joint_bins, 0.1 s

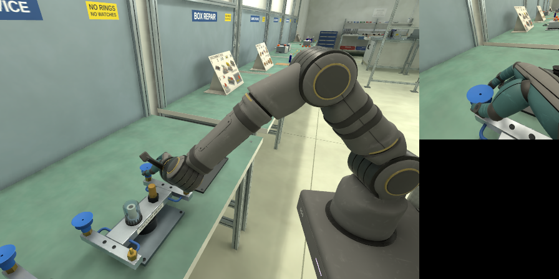R joints -8 37 0 100 88 -51 13, 616 -68 919, 79 -13 -61, -12 -99 6, 16, tips 18 19 104, 14 57 105, 5 38 52. Torso joints 510. Base. Camera 374 424 1301, 12 -87 -48, -99 -13 0

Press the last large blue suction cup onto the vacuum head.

127 129 128 128 128 127 126 2 128 128 128 128 128 128 128 128 128 128 128 128 128
